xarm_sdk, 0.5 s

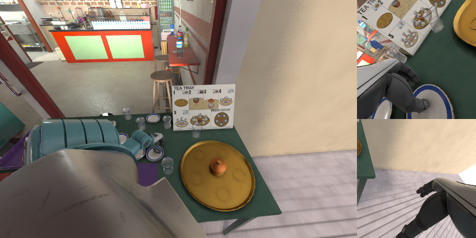R 383 -277 211, 0 0 -100, 100 0 0, 96, tips 15 -12 123, 21 106 124, 4 106 125. L 281 506 26, 2 1 -100, -84 -54 -2, 46, tips 15 -16 124, 21 -77 125, 4 -77 125. Base. Head 52 42. Camera 85 66 673, 46 59 -67, 79 -62 0
right.set_servo_cartesian([382.9, -276.6, 210.7, -180.0, 0.0, 90.0])
right.set_gripper_position(850)
right.move_thumb(15.0, -11.9, 123.1)
right.move_index(21.2, 105.6, 124.3)
right.move_middle(4.0, 106.1, 125.3)
left.set_servo_cartesian([281.1, 506.4, 25.5, -178.9, -0.1, -57.2])
left.set_gripper_position(411)
left.move_thumb(15.3, -16.0, 124.1)
left.move_index(20.9, -77.4, 125.4)
left.move_middle(3.7, -77.4, 124.8)
base.move(0.0, 0.0, 0.0)
head.move(52.0, 42.0)

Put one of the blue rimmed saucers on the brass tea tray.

left.set_servo_cartesian([270.9, 501.7, 43.1, -179.3, -0.2, -57.2])
left.set_gripper_position(555)
left.move_thumb(15.2, -8.9, 124.1)
left.move_index(20.9, -83.9, 125.5)
left.move_middle(4.1, -84.9, 124.8)
